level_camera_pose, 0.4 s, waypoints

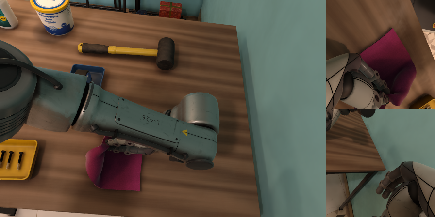R 65 472 -145, 0 100 0, 75 0 67, 44, tips 14 21 134, 25 81 135, 6 81 135, -11 81 131. L -73 547 197, -98 17 3, -17 -98 2, 0, tips 17 -44 134, 26 -57 136, 7 -58 134, -12 -52 131. Camera 1414, 8 87 48, 100 -9 0
R516618214500600500575500567044t500500500i500500500m500500500r500500500 L482637299402517503483402502000t500500500i500500500m500500500r500500500

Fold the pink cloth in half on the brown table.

R516618214500600500575500567043i500499500 L484637299t505461478i493525488m499510495
